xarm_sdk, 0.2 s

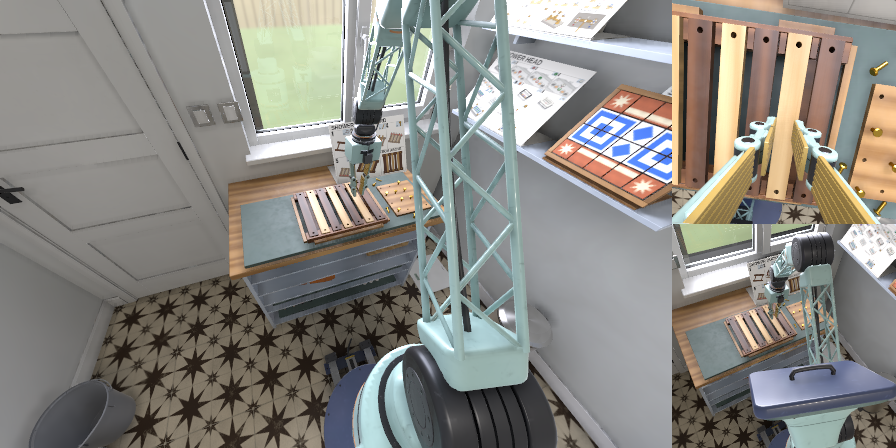R 781 -160 109, 0 2 -100, 1 -100 -2, 24. Camera 55 185 749, 64 -21 -74, -32 -95 0
arm.set_servo_cartesian([780.6, -160.5, 109.4, -178.9, 0.2, 0.4])
arm.set_gripper_position(118)

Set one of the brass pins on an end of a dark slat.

arm.set_servo_cartesian([782.4, -209.7, 108.9, -179.8, 0.2, 0.3])
